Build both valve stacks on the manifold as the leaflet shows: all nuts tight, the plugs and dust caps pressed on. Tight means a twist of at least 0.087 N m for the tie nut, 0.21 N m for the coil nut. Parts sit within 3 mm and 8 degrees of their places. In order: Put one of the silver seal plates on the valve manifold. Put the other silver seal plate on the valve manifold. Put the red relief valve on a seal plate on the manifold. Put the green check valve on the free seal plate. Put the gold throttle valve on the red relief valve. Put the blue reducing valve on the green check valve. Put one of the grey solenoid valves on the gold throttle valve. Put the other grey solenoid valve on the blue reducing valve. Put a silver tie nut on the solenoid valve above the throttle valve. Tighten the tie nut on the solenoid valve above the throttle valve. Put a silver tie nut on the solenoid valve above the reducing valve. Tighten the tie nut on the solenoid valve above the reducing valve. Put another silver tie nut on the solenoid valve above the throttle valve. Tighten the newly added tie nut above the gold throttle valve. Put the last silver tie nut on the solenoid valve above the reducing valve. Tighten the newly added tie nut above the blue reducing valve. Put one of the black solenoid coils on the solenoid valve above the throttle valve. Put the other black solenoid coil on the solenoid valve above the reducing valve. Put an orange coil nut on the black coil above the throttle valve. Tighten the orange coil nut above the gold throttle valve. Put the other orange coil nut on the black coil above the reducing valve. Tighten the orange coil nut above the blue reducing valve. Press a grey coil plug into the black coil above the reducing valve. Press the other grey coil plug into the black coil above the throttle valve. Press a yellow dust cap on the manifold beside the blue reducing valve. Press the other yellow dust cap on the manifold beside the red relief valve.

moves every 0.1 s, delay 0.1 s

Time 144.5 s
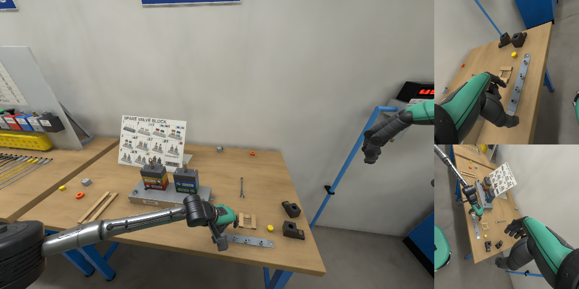C532 R575538296500600500441500581062t515508624i521585625m504585625r487585622l472588609e627536217 L508639324500600500419500441046t515495622i515409625m506457574r490460566l479461560e413573276

Lt501490485i500512483
Lt501491489i501511484
Lt501488494i501509490
Lt501490498i502510497
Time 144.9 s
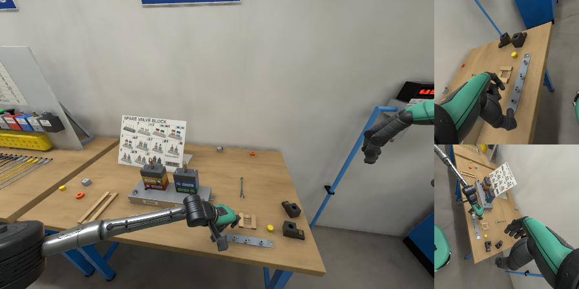C532 R575538296500600500441500581062t515508624i521585625m504585625r487585622l472588609e627536217 L508639324500600500419500441026t516481607i516424608m506457574r490460566l479461560e413573276

Lt500495499i500505499
Li501505500
Lt500501500i500504500
hold
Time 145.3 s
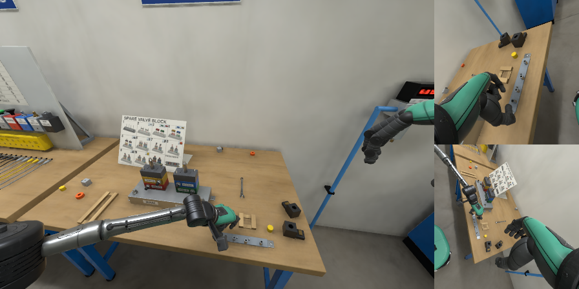C532 R575538296500600500441500581062t515508624i521585625m504585625r487585622l472588609e627536217 L508639324500600500419500441017t517476606i517431607m506457574r490460566l479461560e413573276

Lt501497500
Lt500499500
Lt500494498i501506498m500500498r500499498l500500498
Lt500498500i500500501m500499500r500499500l501500500
Lt500496499i500504499m500500499r500500499l500500499
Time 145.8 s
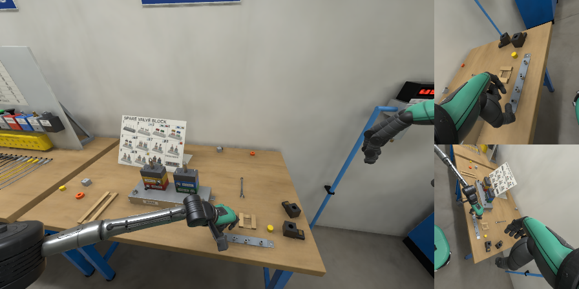C532 R575538296500600500441500581062t515508624i521585625m504585625r487585622l472588609e627536217 L508639324500600500419500441011t517472606i518435607m506456573r490460565l479461559e413573276

Lt500501501i499497501m500500501r500500501l500500501
Li500498500
hold
L500501500500498500500
L500506500500494500500
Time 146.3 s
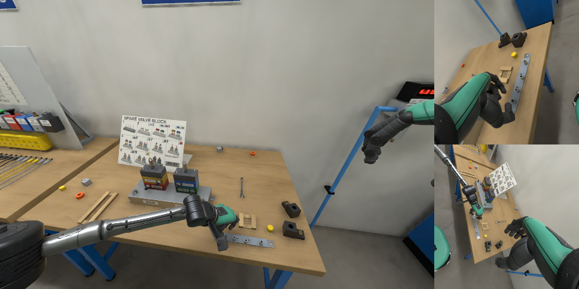C532 R575538296500600500441500581062t515508624i521585625m504585625r487585622l472588609e627536217 L508640324500600500420500440013t517473606i518433608m506457574r490460566l478461559e413573276

L500512500500490500500t500499500i500501500
L499517500500489500500t500497499i500503499m500500499r500500499l500500499
L499518500500491500500t500499500i500501500m500500501r499500500l501500500
L500516500t500497499i500503499m500500499r500500499l501500499
